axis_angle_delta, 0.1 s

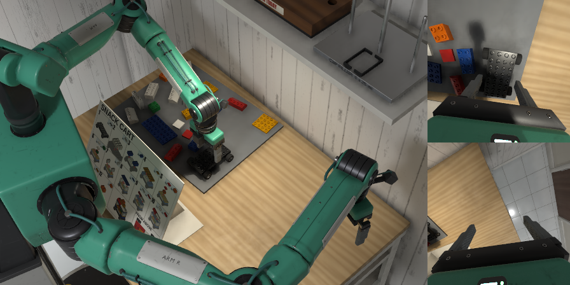R 654 -413 321, 0 0 -100, 0 -100 0, 110. L 520 121 71, 0 0 -100, 30 -96 0, 74. Base. Camera 116 -1002 1580, 22 59 -78, 90 -42 -6

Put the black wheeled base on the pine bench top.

right position: 0.0 0.0 0.0; rotation: -0.77 -0.63 -0.06 0.1
left position: 0.1 0.1 -0.7; rotation: -0.15 -0.31 -0.94 0.1
base: 0.0 0.0 0.0
